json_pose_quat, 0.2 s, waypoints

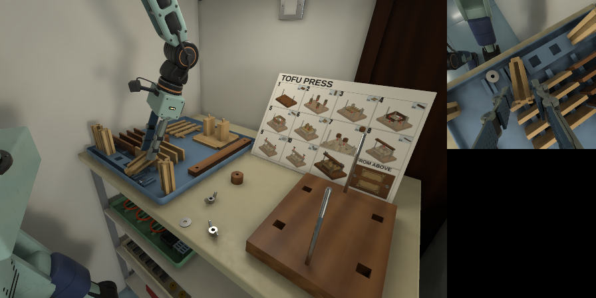R 331 218 82, -36 14 -92, -7 98 18, 36. Base. Camera 232 -384 382, 45 77 -46, 87 -49 2
{"arm": {"position": [0.331, 0.218, 0.082], "rotation": [0.182, 0.052, -0.979, -0.081], "gripper": 0.036}, "base": [0.000, 0.000, 0.000]}

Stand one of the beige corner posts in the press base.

{"arm": {"position": [0.323, 0.221, 0.061], "rotation": [0.181, 0.052, -0.979, -0.079]}}
